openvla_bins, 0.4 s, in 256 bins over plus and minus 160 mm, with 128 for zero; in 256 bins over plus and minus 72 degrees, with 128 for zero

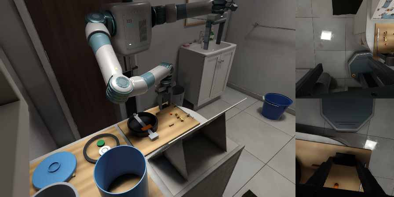R 115 46 1042, 5 83 56, 83 -34 44, 67. L 382 -318 934, 5 83 56, -75 40 -53, 128. Base. Camera 655, -5 -83 -56

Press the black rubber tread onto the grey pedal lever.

128 128 128 128 128 128 133 128 128 128 128 128 128 255 128 128 128
